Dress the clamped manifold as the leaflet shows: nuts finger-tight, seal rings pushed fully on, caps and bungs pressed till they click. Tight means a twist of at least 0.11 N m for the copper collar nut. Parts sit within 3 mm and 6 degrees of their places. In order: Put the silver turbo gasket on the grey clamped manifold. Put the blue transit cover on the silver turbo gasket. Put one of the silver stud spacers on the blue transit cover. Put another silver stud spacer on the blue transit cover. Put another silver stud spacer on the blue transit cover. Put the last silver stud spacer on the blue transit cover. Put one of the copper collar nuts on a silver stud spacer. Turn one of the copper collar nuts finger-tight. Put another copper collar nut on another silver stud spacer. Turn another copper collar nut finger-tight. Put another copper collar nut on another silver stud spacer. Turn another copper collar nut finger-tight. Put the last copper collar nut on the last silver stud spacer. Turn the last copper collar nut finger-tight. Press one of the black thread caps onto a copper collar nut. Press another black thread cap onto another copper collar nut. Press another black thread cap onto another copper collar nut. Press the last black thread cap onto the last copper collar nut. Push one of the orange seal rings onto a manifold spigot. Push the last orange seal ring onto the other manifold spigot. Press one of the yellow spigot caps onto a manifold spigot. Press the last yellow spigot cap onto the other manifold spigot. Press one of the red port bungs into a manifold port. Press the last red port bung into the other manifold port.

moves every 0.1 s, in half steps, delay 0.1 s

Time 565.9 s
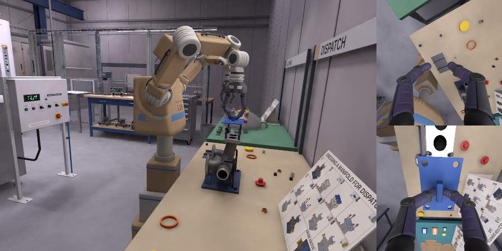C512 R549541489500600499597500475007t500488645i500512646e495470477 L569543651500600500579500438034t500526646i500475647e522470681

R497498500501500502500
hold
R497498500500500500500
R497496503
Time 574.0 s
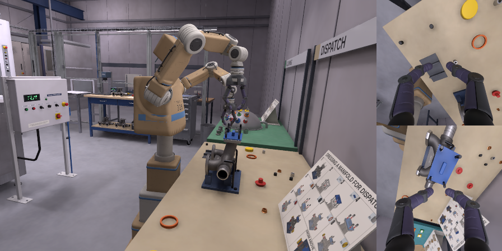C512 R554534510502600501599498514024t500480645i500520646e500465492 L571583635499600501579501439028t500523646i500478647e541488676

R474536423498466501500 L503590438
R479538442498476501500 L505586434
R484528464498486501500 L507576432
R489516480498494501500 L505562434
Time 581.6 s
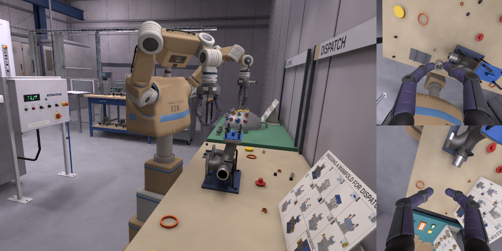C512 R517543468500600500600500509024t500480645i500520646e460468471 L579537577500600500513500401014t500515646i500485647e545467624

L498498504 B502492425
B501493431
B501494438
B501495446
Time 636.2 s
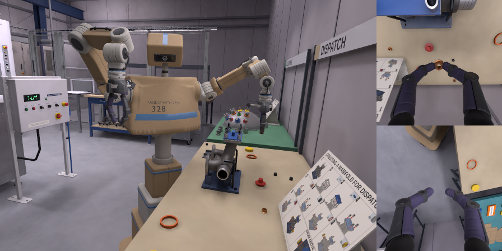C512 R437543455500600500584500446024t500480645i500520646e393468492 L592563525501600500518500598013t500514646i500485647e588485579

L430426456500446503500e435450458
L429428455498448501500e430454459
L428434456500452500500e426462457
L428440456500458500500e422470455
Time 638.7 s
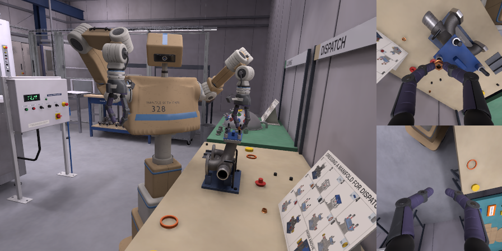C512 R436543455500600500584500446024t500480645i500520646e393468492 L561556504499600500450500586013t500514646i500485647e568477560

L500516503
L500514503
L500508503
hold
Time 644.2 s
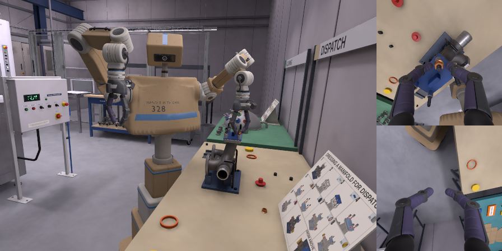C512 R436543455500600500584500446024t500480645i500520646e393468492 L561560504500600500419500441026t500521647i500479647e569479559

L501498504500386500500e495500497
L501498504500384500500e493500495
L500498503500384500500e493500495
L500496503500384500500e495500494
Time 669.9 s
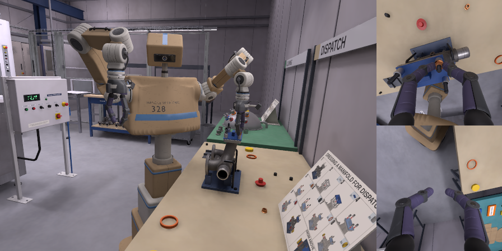C512 R436543455500600500584500446024t500480645i500520646e393468492 L561562504501600500443500418011t500514646i500486646e568477560

L499498506500548500500
L499498506500536500500e498504494
L499498506500534500500
L499498506500534500500e502508493
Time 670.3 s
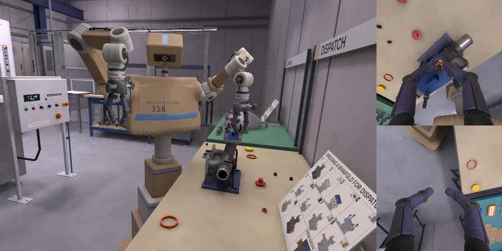C512 R436543455500600500584500446024t500480645i500520646e393468492 L561562504501600499417500445011t500513646i500486646e568477560

L499498506500534500500
L501498504501534502500
L501498504501534502500
L499498506500534500500e502508493
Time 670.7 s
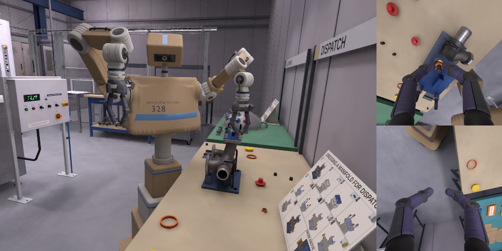C512 R436543455500600500584500446024t500480645i500520646e393468492 L561562504500600500405500469011t500513646i500486646e568478560

L499498506500532500500
L501498504500524500500
L501498504500516500500
L501498504500512500500
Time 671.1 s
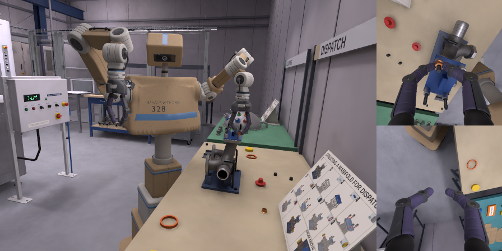C512 R436543455500600500584500446024t500480645i500520646e393468492 L561562504500600500401500489011t500513646i500486646e568478559

L500498503500494500500
hold
hold
hold
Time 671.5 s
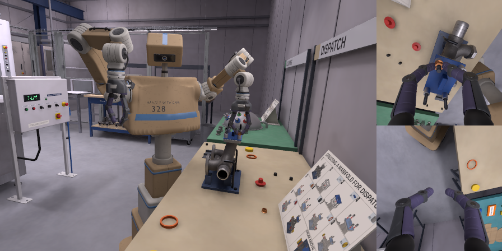C512 R436543455500600500584500446024t500480645i500520646e393468492 L561562504500600500401500487011t500513646i500486646e568478559

hold
L501498504500516500500t500480490i500527487
L501498504500530500500i500528486
L501498504500532500500
L501498504500530500500
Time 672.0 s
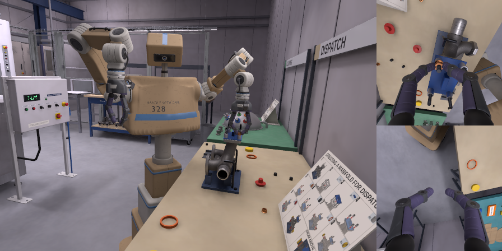C512 R436543455500600500584500446024t500480645i500520646e393468492 L561562504500600500400500501011t500513646i500486647e568478559

L501498504500520500500
hold
hold
hold
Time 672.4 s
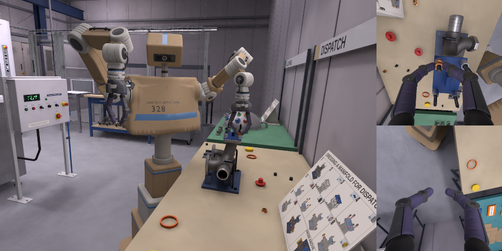C512 R436543455500600500584500446024t500480645i500520646e393468492 L561562504500600500401500512011t500513646i500486647e567477559

L500496503t500484493i500521491
Lt500494498i500508498
Lt500501500i500499500
Lt500503500i500497500
Lt500505499i500496499
Lt500507499i500494499
Li500496500
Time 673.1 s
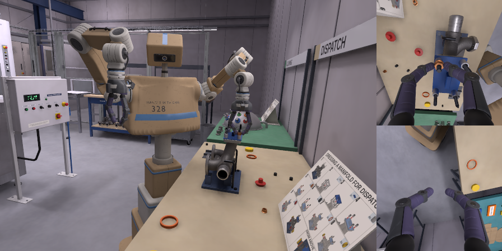C512 R436543455500600500584500446024t500480645i500520646e393468492 L561562504500600500401500513018t500517646i500483647e567477559

Lt500503500
hold
Lt500499500
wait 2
L501494504
L501490504
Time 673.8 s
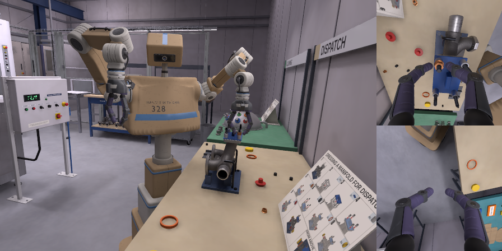C512 R436543455500600500584500446024t500480645i500520646e393468492 L561562504500600500401500513026t500521646i500479647e567477559

L500484503
L498476504t500501500
L500460503
L505444503499498498500
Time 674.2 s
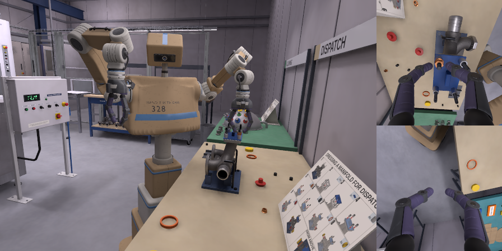C512 R436543455500600500584500446024t500480645i500520646e393468492 L561559504500600500401500513026t500521646i500479647e566476560

L531436503496494498500
L559436506495490497500
L584454508493488495500
L598478513494486492500
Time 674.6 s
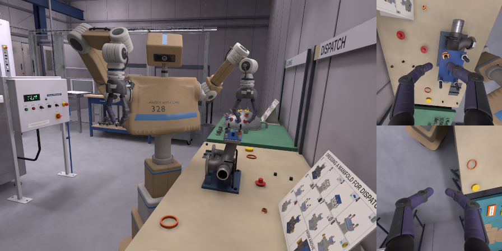C512 R436543455500600500584500446024t500480645i500520646e393468492 L568546504502600497400502508027t500522646i500479647e563470564

L604500516492484494500
L603512519491482492500
L599524523491482492500
L597532524488480492500e555534522
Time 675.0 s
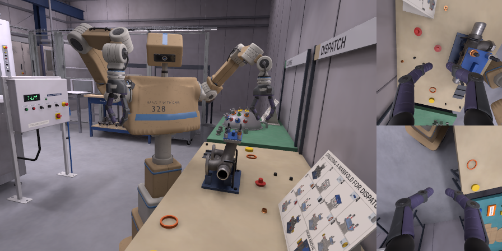C512 R436543455500600500584500446024t500480645i500520646e393468492 L590545507506599492400506497027t500522646i500479647e569472568

L593538525486478493500e560540526
L591546529486478493500e562548529
L585550528485478491500e562554532
L581554529485478491500e556556537
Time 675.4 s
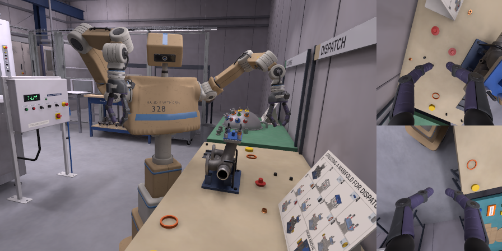C512 R436543455500600500584500446024t500480645i500520646e393468492 L611553512513598485402509480027t500522646i500479647e582480575

L581560532485478491500e553560539
L573562533485478494500e547562539
L571566533483478496500e543566543
L568568535482478494500e537566545
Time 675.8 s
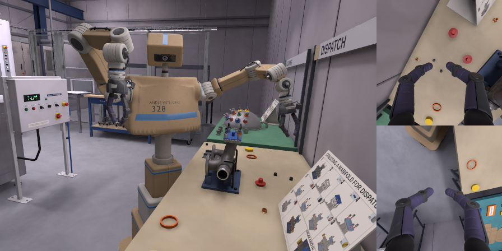C512 R437543455500600500584500446024t500480645i500520646e393468492 L629566518520595478408511463027t500522646i500479647e593492584

L564570538484480493500
L562574537483480496500
L557578538483482496500e520564538
L553578539483484496500e516562536
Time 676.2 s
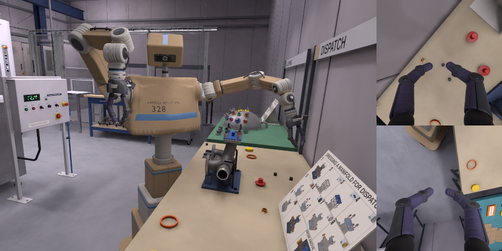C512 R437543455500600500584500446024t500480645i500520646e393468492 L644582525527592471415508448027t500522646i500479647e600505593

L549580540485484497500e510554531
L543578540486486499500e506550521
L539574538487488497500
L531568534489490496500
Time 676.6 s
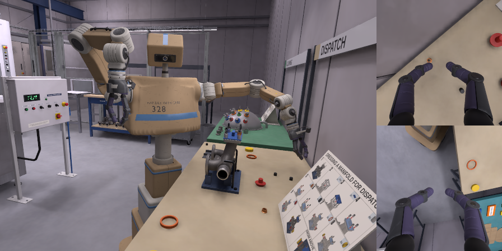C512 R437543455500600500584500446024t500480645i500520646e393468492 L655601534532588465422504438027t500522646i500479647e602517600

L521556529490492498500
L513542523
L507528515494498499500
L504514507
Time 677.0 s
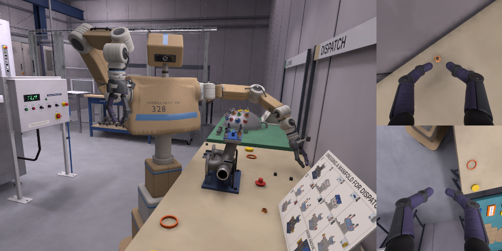C512 R437543455500600500584500446024t500480645i500520646e393468492 L662614541535586462425501433027t500522646i500479647e603525602

L498504504
hold
hold
hold
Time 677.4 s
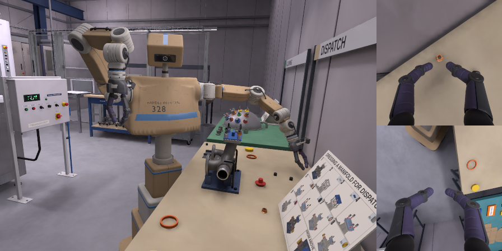C512 R437543455500600500584500446024t500480645i500520646e393468492 L662616542535585461426500433027t500522646i500479647e603526602

hold
hold
L496494498
hold
L496494501
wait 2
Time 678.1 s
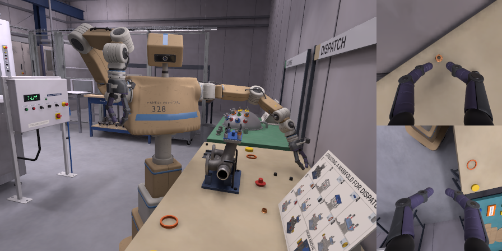C512 R437543455500600500584500446024t500480645i500520646e393468492 L662616541535585461426500433027t500522646i500479647e603526602

L499502498
L503512495500498500500
L510524490
L513534484
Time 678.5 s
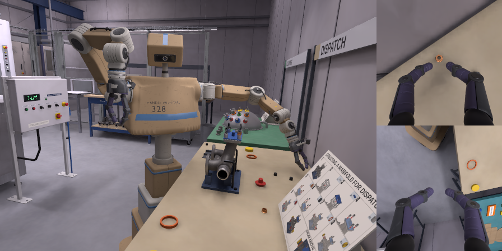C512 R437543455500600500584500446024t500480645i500520646e393468492 L663617541535585461426500433027t500522646i500479647e603527601

L510534484
L509530485t500495500i500506499
L506518492
L502510496i500506500
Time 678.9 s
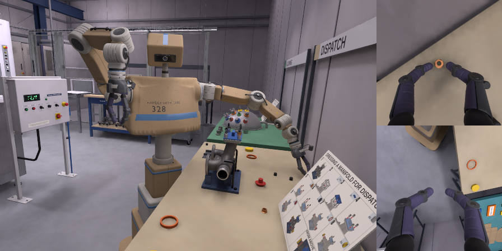C512 R437543455500600500584500446024t500480645i500520646e393468492 L666625537535585461426500432026t500522646i500479647e601534592

Lt500495500i500505500
Li500504500
Lt500495500i500505500
Lt500498499i500504498
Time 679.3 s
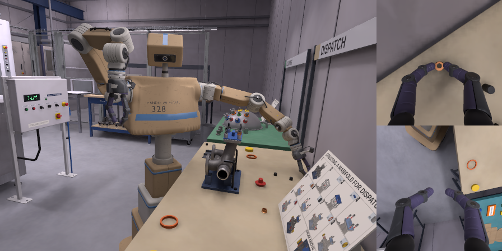C512 R437543455500600500584500446024t500480645i500520646e393468492 L667627537535585461426500432015t500516646i500485647e600536590

Lt500496498i500509497
Li500509496
Lt500494498i500509497
L495494504
L494488505
L495480504t500495499i500508498
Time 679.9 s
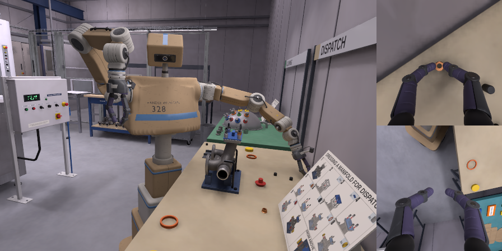C512 R437543455500600500584500446024t500480645i500520646e393468492 L666627537535585461426500432013t500515646i500486646e601536590

L496470501t500497499i500506498
L493454498
L486438493
L469426478
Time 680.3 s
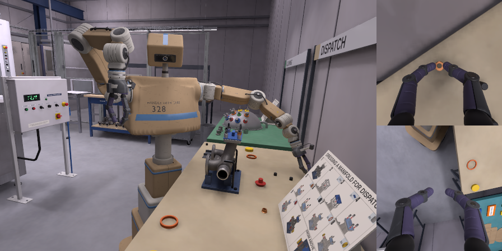C512 R437543455500600500584500446024t500480645i500520646e393468492 L666621537536585461426500432013t500516646i500486647e602531593

L451418465
L439414460
L433414462t500495498
L430418465i500507497
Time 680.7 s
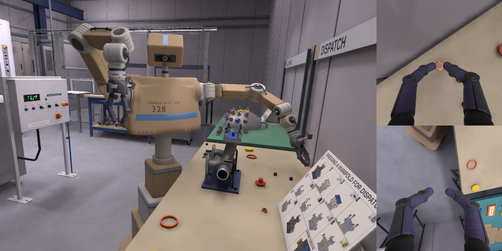C512 R437543455500600500584500446024t500480645i500520646e393468492 L657605530536585461426500432013t500516646i500486647e603521599

L429420467t500494498i500508497
L422420468i500509497
L421422469500496503500
L422426474494476518500e493460475
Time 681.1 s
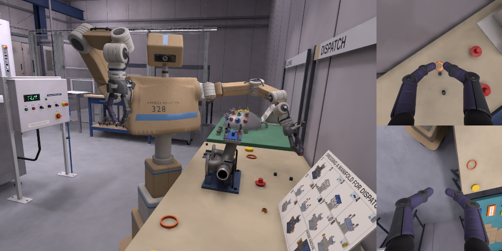C512 R437543455500600500584500446024t500480645i500520646e393468492 L642588523536585461426500432013t500515646i500486647e602513601

L423430475485452535500e490458469
L427436477481436546500
L434444482482430551500
L440450487485426551500
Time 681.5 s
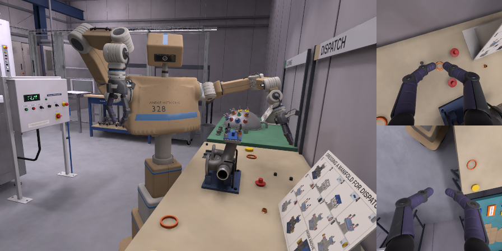C512 R437543455500600500584500446024t500480645i500520646e393468492 L626574518529588462451480415013t500515646i500486647e600506597

L444456489487426550500e487468469
L447460489489424550500e483458470
L450462489494424549500e482462471
L451462491495424548500e483468473
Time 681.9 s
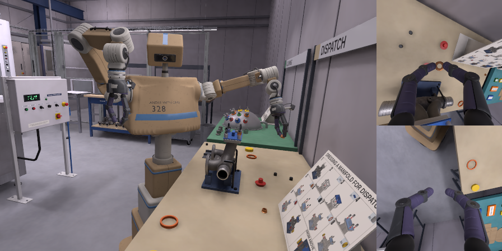C512 R437543455500600500584500446024t500480645i500520646e393468492 L614565515516592465514463408013t500515646i500486647e598499593

L452464492498422548500e483470476
L454466494501424546500e483472476
L454468494506424545500e483474476
L452468495508422545500e481474474
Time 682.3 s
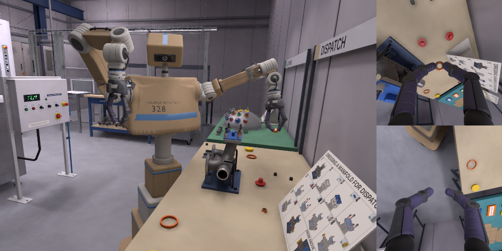C512 R437543455500600500584500446024t500480645i500520646e393468492 L604558513502595468572477435013t500515646i500486647e595493589

L452470495510420544500e482478478
L453470497511422542500e482480478
L453470497514422543500e484482477
L452470498519422542500e483482476
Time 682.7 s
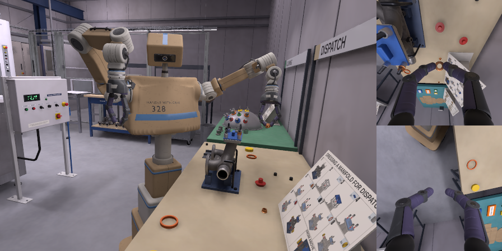C512 R437543455500600500584500446024t500480645i500520646e393468492 L594551512489595472599508487013t500515646i500486647e591487585

L451472497523422541500e479480478
L449474498525422539500e481484477
L448474499526424538500e485488481
L446474500530426537500e485488481
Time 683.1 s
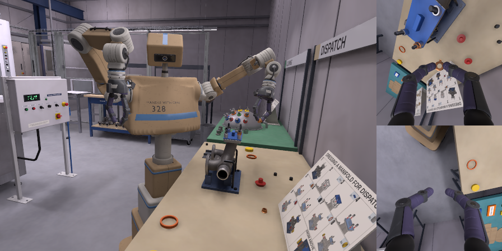C512 R437543455500600500584500446024t500480645i500520646e393468492 L583546511475594476582533546013t500515646i500486647e587483582

L443474500533424537500e486490480
L438476499536424535500e490494485
L433480500538426534500e494500487
L432486502538432531500e500506490
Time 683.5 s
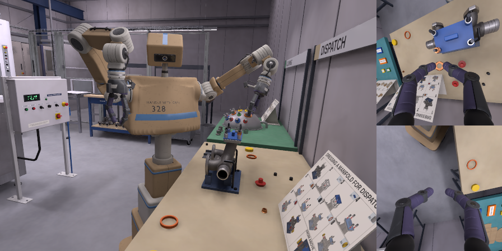C512 R437543455500600500584500446024t500480645i500520646e393468492 L571541510462591481534532588013t500515646i500486647e585481579

L434494502536440528500e505514491
L446508503528454521500e514524491
L458522506524462517500e518532493
L477522506517474512500
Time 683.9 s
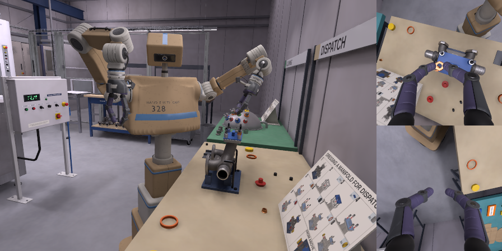C512 R436543455500600500584500446024t500480645i500520646e393468492 L557540510453587485487510599013t500515646i500486647e586484578

L490516503509486508500
L497508503t500495498i500507497
Lt500496499i500505498
hold
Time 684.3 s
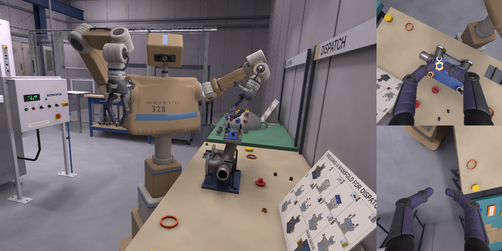C512 R437543455500600500584500446024t500480645i500520646e393468492 L554544510449585486474500597013t500515646i500486647e589488578

hold
hold
hold
L500500503
hold
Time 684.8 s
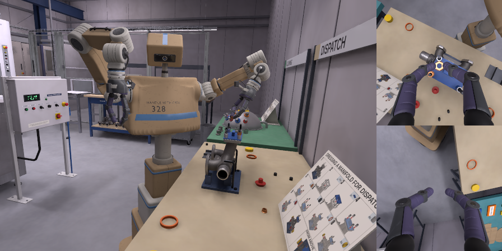C512 R436543455500600500584500446024t500480645i500520646e393468492 L554544510449585486474500597013t500515646i500486647e589488578

hold
hold
L494500502
L487506500
L480512498
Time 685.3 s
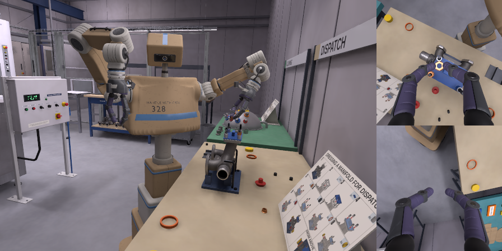C512 R436543455500600500584500446024t500480645i500520646e393468492 L554545510449585486474500597013t500515646i500486647e589488578

L473518496
L471522496
L475524497
L484522500
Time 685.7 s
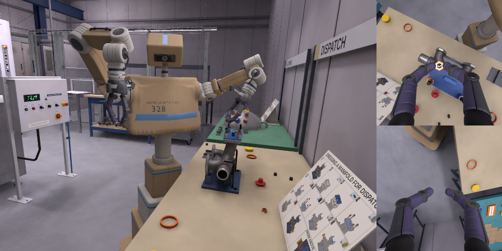C512 R436543455500600500584500446024t500480645i500520646e393468492 L549549509449585487474500597013t500515646i500486647e590491576

L494522502
L498518501
L498516501
L497514503502500496500
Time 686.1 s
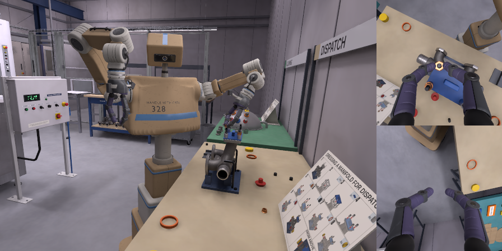C512 R436543455500600500584500446024t500480645i500520646e393468492 L547554509449585486474500597013t500515646i500486647e591494575

L497512503502500490500
L496506501505500481500
L494502502507500471500
L494500502509498467500
